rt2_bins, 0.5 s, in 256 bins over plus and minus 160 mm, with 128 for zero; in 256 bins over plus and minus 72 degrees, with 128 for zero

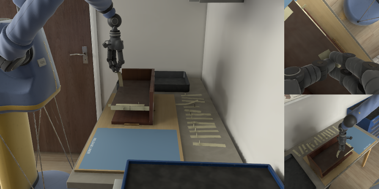R 569 -4 274, 0 0 -100, -72 70 0, 0, tips 0 -5 175, 15 5 176, -15 5 177. Base. Camera 815 -1462 649, -6 94 -34, 100 7 0

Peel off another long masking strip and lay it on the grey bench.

0 146 120 151 128 127 125 255 128 125 130 128 131 129 128 130 129 128 128 128
